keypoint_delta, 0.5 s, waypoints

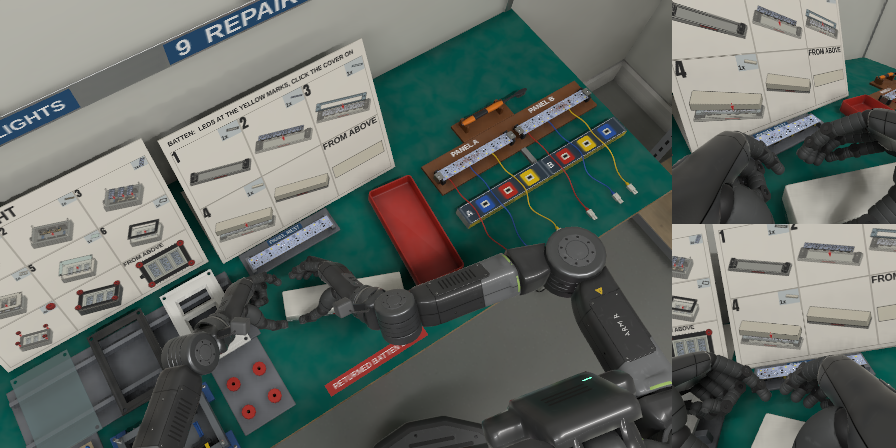R -64 1125 361, -70 70 -13, -20 -2 98, 71, tips 15 4 125, 21 90 126, 4 90 125, -12 91 122, -27 92 108. L -106 1137 352, 69 71 12, 18 0 -98, 46, tips 15 -5 124, 15 -88 125, 6 -44 74, -10 -40 66, -21 -39 59. Base. Camera 1191, 0 91 41, 100 0 0

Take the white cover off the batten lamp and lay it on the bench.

R478518498526521512527523490t500505500i500495500m500495500r500495500l500494501 L536520507457531513464531473t501488500i500512500m500500499r500500499l500500500 B500500500
